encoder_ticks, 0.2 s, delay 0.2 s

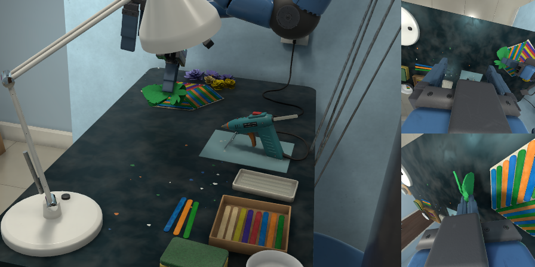R joints -6 15 66 32 -80 -2, 512 -57 72, -1 52 -85, 3 -85 -52, 5. L joints -9 16 104 0 -113 9, 530 145 256, 12 -2 -99, 0 -100 2, 94. Torso joints 746. Camera 197 1105 534, 17 -88 -44, -97 -22 6
1985,2215,2801,2413,1141,2026,5,1947,2229,3230,2049,761,2147,94,746

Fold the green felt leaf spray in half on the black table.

1998,2235,2648,2586,1228,1911,0,1947,2229,3230,2049,761,2147,94,746
